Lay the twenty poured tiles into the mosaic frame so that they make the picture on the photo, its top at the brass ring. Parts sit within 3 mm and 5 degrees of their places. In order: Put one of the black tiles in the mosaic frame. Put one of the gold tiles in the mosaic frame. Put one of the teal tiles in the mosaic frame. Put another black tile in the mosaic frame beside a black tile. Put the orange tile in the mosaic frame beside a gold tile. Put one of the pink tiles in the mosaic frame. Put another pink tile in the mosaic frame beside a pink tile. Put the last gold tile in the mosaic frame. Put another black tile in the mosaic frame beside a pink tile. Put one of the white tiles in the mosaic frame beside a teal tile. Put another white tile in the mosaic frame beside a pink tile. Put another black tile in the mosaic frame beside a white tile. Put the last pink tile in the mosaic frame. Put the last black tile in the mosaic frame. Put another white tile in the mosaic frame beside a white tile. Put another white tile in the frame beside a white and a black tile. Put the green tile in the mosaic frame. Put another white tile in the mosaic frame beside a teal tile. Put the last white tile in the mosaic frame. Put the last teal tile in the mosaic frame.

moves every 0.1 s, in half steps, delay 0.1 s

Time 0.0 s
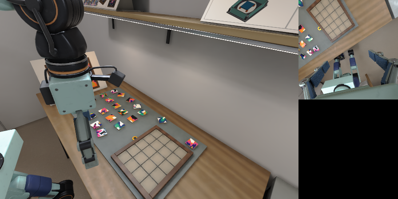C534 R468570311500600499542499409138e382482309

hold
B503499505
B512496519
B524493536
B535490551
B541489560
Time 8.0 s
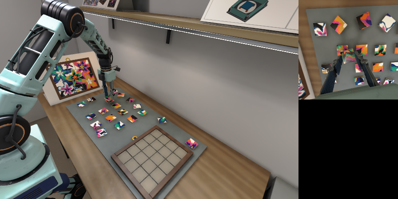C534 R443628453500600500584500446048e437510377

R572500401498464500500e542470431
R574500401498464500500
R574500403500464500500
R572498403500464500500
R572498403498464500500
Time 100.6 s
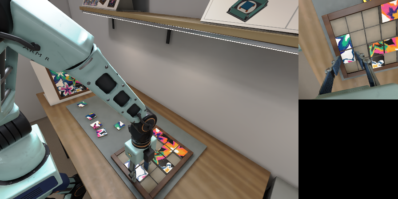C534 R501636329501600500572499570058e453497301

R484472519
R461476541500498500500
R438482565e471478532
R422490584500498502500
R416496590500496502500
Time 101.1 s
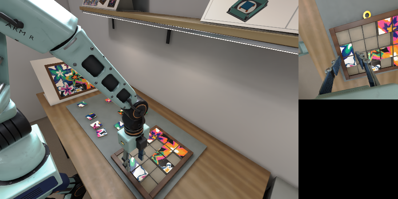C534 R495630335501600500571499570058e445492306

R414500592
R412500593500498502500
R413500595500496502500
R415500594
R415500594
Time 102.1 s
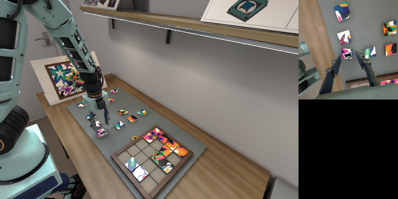C534 R446630388502600500567499574058e438489337

R463518541502498501500
R483518521e516514523
R496512507
R499506502
R500504500
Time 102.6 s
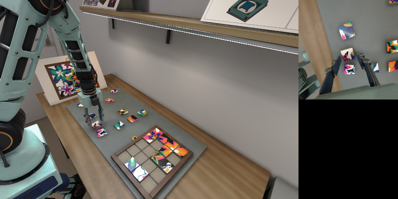C534 R436635398501600500566499575058e441493347

R500502500
hold
hold
hold
R500512498
R500522498
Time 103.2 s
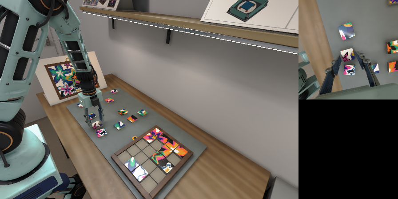C534 R436635398501600500566499575058e441494347

R500520498
R500512500
hold
R500502500
hold
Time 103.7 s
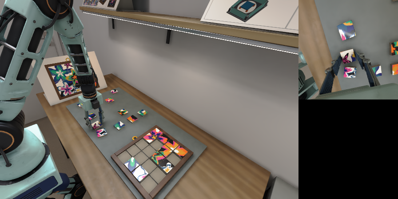C534 R436639398501600500566499575058e443495350

R500500500500500500482
hold
hold
hold
hold
hold
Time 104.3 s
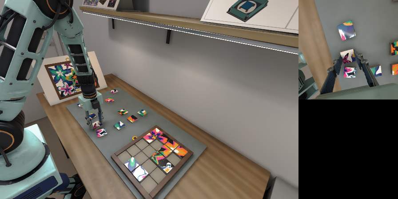C534 R436639398501600500566499575048e443495350

hold
hold
R500488500
R500474500
R507464494500506500500
R520462491500514500500
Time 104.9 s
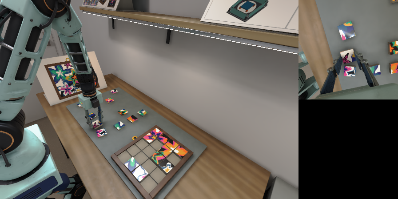C534 R436637398501600500566499575048e442494348

R546468478500534500500
R574476467500552500500
R592486456500566502500
R601494451500574500500
R603498451500574500500
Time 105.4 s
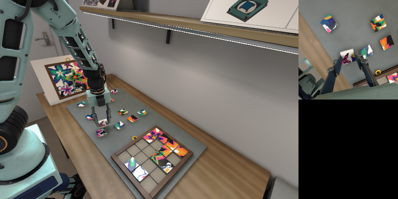C534 R451629391500600501589499545048e439490337

R603500451498574499500
R603500451498574499500
R604502453500574498500
R603504451500574498500
R601506451500572498500
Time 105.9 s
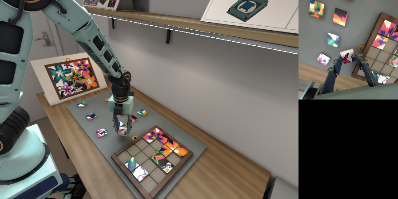C534 R480629377500600500597500475048e445492332

R589508459500562498500e537520491
R570512466500550498500
R542512479500532498500
R520510491500516498500
R508508498
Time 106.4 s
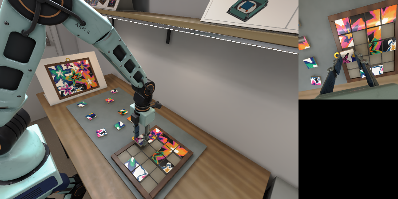C534 R500631367500600500573500431048e454496330

R502506501500500500500
hold
hold
hold
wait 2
R498506499
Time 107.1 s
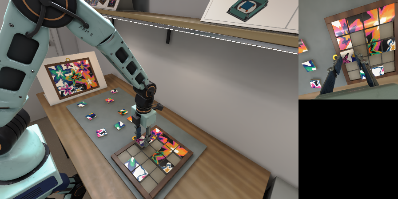C534 R502633366500600500570500428048e455497331

R497512497
R500516498
R500514500
R500510500
R500506500
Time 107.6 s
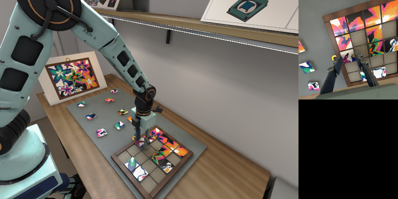C534 R501636366500600500570500428048e457498332

hold
hold
R500502500500500500515
R500502500500500500510
hold
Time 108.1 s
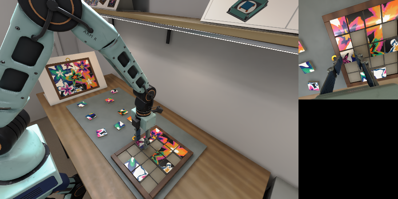C534 R502636366500600500570500428050e457499332

hold
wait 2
R500492500
R500482500
R496474509
R488472524
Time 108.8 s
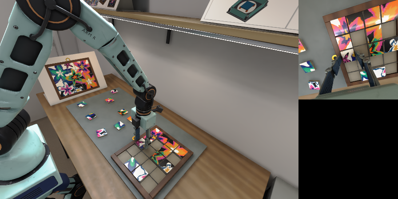C534 R501635366500600500570500428058e456498331

R471476555
R456482586500498500500
R447490607
R441496616500498500500
R438500621500498500500
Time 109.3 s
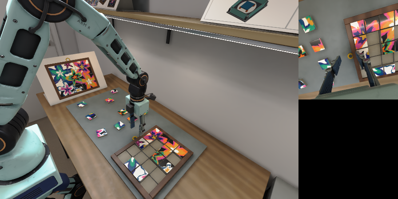C534 R494629380500600500570500429058e451496339

R436502622500498500500
R439506617500498500500
R441512614
R448516602502496500500e500532558
R458518579
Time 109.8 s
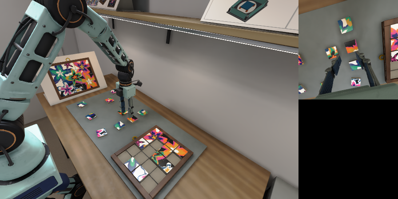C534 R476630416501600499572499430058e448502358

R475518548
R486518524
R496512509
R500506502
hold
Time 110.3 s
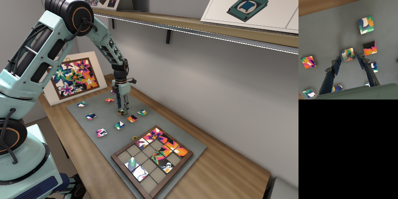C534 R469635429501600499573499431058e448507366

hold
R500500500
hold
hold
R500512500
R500522498
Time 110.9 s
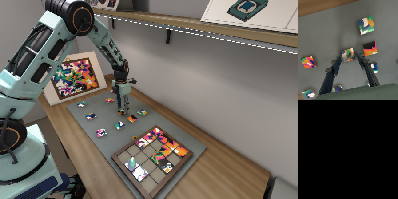C534 R469635429501600500573499431058e448507366

R500520498
R500512500
R498506500
hold
R500500500
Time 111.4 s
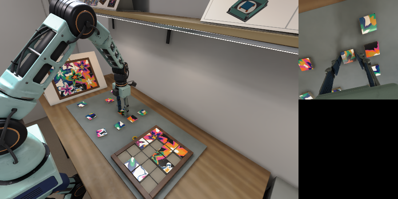C534 R469639429501600500573499431058e449509368

R502500500500500500482
hold
R500500500
hold
hold
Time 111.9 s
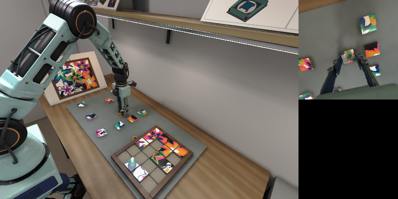C534 R469639429501600500573499431048e449509368

hold
hold
hold
R500486500
R500472498
R504464491500494500500
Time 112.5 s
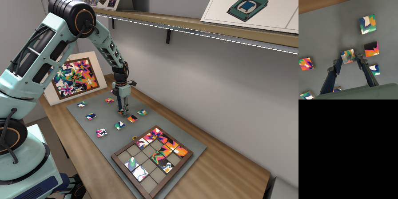C534 R469638429501600500573499431048e449509367

R513464478500486500500
R530468449500470502500
R548474420500452502500
R560486398498440500500
R565494390498432500500
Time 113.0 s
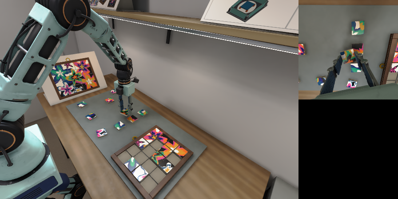C534 R477629415501600501589500455048e450502356

R566498388498430500500
R566500388500430500500
R566500388500430500500e526498417
R566502388498430499500e524502417
R566504386498430499500
